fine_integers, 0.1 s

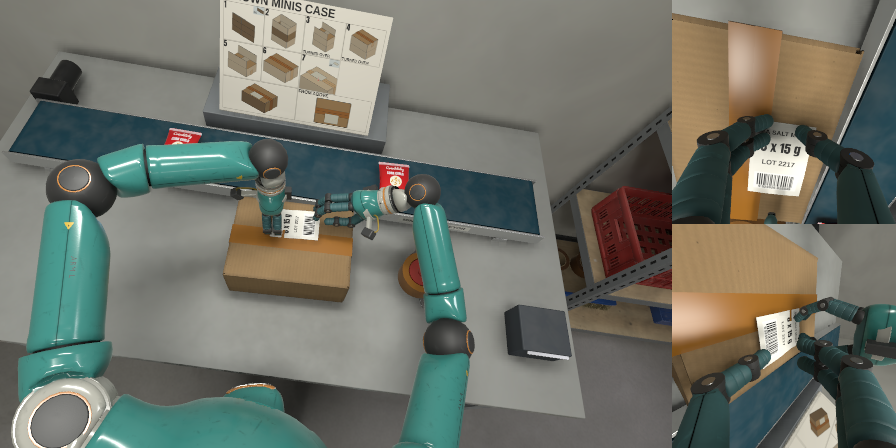R 571 12 949, -18 77 -61, -13 60 79, 28, tips 0 -23 145, 12 22 147, -12 22 147. L 545 126 912, 0 -2 -100, 95 31 0, 25, tips 0 21 145, 12 -20 146, -12 -22 147. Base. Camera 139 -43 1745, 47 3 -88, 27 -96 11
57140,1189,94857,3052,-27153,-13299,2821,0,-2334,14518,1151,2176,14688,-1152,2218,14713,54487,12621,91187,18417,25301,-215,2509,0,2115,14546,1152,-1958,14645,-1151,-2250,14711,0,0,0

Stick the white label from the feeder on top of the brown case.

57513,-14,96064,3061,-27103,-13422,2870,0,-2322,14521,1151,2189,14682,-1151,2231,14708,54493,12932,91687,18459,25361,-94,3013,0,2515,14546,1152,-2258,14645,-1151,-2249,14823,5,7,-1
